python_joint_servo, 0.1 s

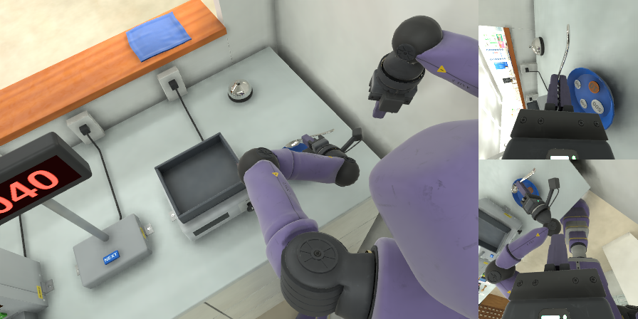R joints 118 -6 -92 58 -68 93 63, 378 94 298, 5 9 -99, 5 -100 -9, 0. L joints 76 40 -112 100 9 -93 36, 440 239 72, 68 59 -43, -31 -30 -90, 2. Torso joints 405. Camera -67 166 827, 46 27 -85, 27 -95 -15
right.servo_j([2.062, -0.104, -1.605, 1.014, -1.180, 1.621, 1.096])
right.gripper.move(0.000)
left.servo_j([1.323, 0.704, -1.950, 1.752, 0.159, -1.624, 0.626])
left.gripper.move(0.002)
torso.move(0.405)

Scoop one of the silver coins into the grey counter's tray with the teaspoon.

left.servo_j([1.361, 0.782, -1.876, 1.810, 0.296, -1.521, 0.573])
left.gripper.move(0.000)
